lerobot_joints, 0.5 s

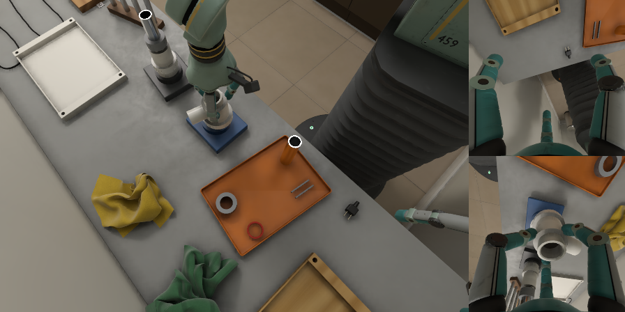R joints 119 65 -115 108 -112 106 -144, 440 -376 1036, 0 0 -100, 88 -48 0, 49, tips 0 -27 144, 32 17 146, -30 16 146. L joints 110 27 -90 98 -111 118 -58, 477 105 1121, 0 0 -100, 0 -100 0, 142, tips 0 82 147, 71 -41 147, -71 -41 147. Torso joints 380. Base. Camera 657 -151 1511, -26 -22 -94, -59 81 -3
{"right_j1.pos": 118.9, "right_j2.pos": 64.6, "right_j3.pos": -115.1, "right_j4.pos": 108.4, "right_j5.pos": -111.7, "right_j6.pos": 105.6, "right_j7.pos": -143.9, "right_grip.pos": 34, "right_thumb_x.pos": 0.0, "right_thumb_y.pos": -26.5, "right_thumb_z.pos": 144.5, "right_index_x.pos": 31.7, "right_index_y.pos": 16.5, "right_index_z.pos": 146.4, "right_middle_x.pos": -30.5, "right_middle_y.pos": 16.0, "right_middle_z.pos": 146.4, "left_j1.pos": 110.0, "left_j2.pos": 27.4, "left_j3.pos": -90.4, "left_j4.pos": 98.1, "left_j5.pos": -111.2, "left_j6.pos": 118.4, "left_j7.pos": -58.3, "left_grip.pos": 100, "left_thumb_x.pos": 0.0, "left_thumb_y.pos": 82.0, "left_thumb_z.pos": 146.6, "left_index_x.pos": 71.1, "left_index_y.pos": -41.0, "left_index_z.pos": 146.5, "left_middle_x.pos": -71.1, "left_middle_y.pos": -41.0, "left_middle_z.pos": 146.5, "t1.pos": 380.0, "forward.pos": 0.0, "left.pos": 0.0, "turn_left.pos": 0.0}

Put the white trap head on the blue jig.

{"right_j1.pos": 122.0, "right_j2.pos": 69.2, "right_j3.pos": -118.6, "right_j4.pos": 108.2, "right_j5.pos": -113.2, "right_j6.pos": 106.5, "right_j7.pos": -167.4, "right_grip.pos": 24, "right_thumb_x.pos": 0.0, "right_thumb_y.pos": -9.1, "right_thumb_z.pos": 137.6, "right_index_x.pos": -17.2, "right_index_y.pos": 2.5, "right_index_z.pos": 116.4, "right_middle_x.pos": 17.6, "right_middle_y.pos": 1.5, "right_middle_z.pos": 116.4, "left_j1.pos": 110.0, "left_j2.pos": 27.5, "left_j3.pos": -90.4, "left_j4.pos": 98.1, "left_j5.pos": -111.2, "left_j6.pos": 118.4, "left_j7.pos": -58.3, "left_grip.pos": 100, "left_thumb_x.pos": 0.0, "left_thumb_y.pos": 82.0, "left_thumb_z.pos": 146.6, "left_index_x.pos": 71.1, "left_index_y.pos": -41.0, "left_index_z.pos": 146.5, "left_middle_x.pos": -71.1, "left_middle_y.pos": -41.0, "left_middle_z.pos": 146.5, "t1.pos": 380.0, "forward.pos": 0.1, "left.pos": 0.1, "turn_left.pos": 0.0}
